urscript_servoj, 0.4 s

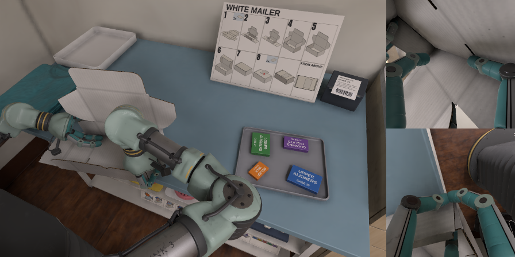R joints 72 33 -76 116 123 -127 -13, 421 -134 890, 0 -3 -100, -75 66 -2, 4, tips 0 -9 141, 8 -3 141, -9 9 142. L joints 22 35 -20 113 -123 73 109, 496 103 905, 37 -81 -46, 9 52 -85, 69, tips 0 38 145, 39 -22 146, -39 -23 146. Torso joints 356. Base. Camera 169 -425 1511, 58 30 -76, 40 -91 -6
servoj([1.2529, 0.5764, -1.3345, 2.0315, 2.1411, -2.2177, -0.2224]) # right
rq_move(247) # right
set_thumb([0.000, -0.009, 0.141]) # right
set_index([0.008, -0.003, 0.141]) # right
set_middle([-0.009, 0.009, 0.142]) # right
servoj([0.3842, 0.6078, -0.3554, 1.9685, -2.1514, 1.2770, 1.9101]) # left
rq_move(130) # left
set_thumb([0.000, 0.038, 0.145]) # left
set_index([0.039, -0.022, 0.146]) # left
set_middle([-0.039, -0.023, 0.146]) # left
set_torso([0.356])
set_base([0.000, 0.000, 0.0000])

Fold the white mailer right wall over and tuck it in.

servoj([1.2251, 0.5793, -1.3083, 2.0212, 2.1252, -2.2123, -0.2847]) # right
rq_move(237) # right
set_thumb([0.000, 0.006, 0.133]) # right
set_index([-0.016, -0.009, 0.125]) # right
set_middle([0.013, -0.002, 0.127]) # right
servoj([0.3550, 0.5910, -0.3541, 1.9189, -2.1067, 1.2432, 1.8233]) # left
rq_move(96) # left
set_thumb([0.000, 0.081, 0.142]) # left
set_middle([-0.020, -0.023, 0.143]) # left
set_base([0.000, 0.000, 0.0001])
